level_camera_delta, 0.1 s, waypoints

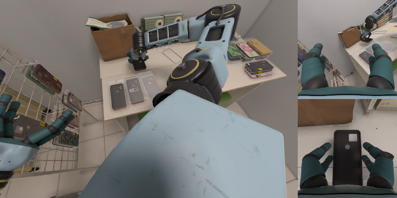R -74 472 584, -15 82 55, 96 0 27, 73, tips 19 -46 131, 19 44 131, -19 46 131, -19 -46 131. L -287 262 118, 11 7 99, 91 39 -13, 112, tips 19 66 131, 19 -66 131, -19 -66 131, -19 66 131. Camera 540, 0 86 50, 100 0 0

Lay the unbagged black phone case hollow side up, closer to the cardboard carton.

R509521520502500500499t500501500i500499500m500498500r500502500 L500500500500500500500
